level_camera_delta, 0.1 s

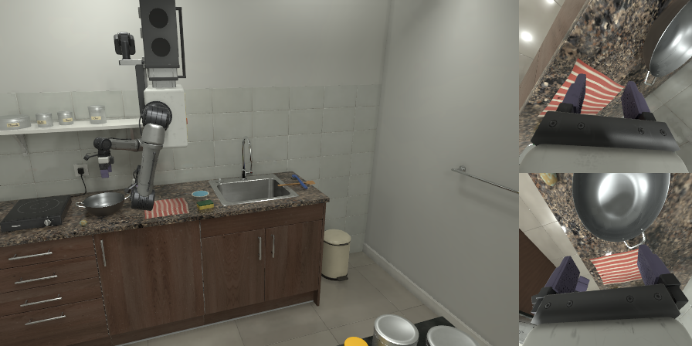R -884 632 1918, 0 100 0, -23 0 97, 94. L -683 741 1832, -34 91 26, -73 -42 54, 58. Base. Camera 892, 0 31 95, 100 0 0

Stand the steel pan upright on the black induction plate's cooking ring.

R499500499 L499500499 B552505456
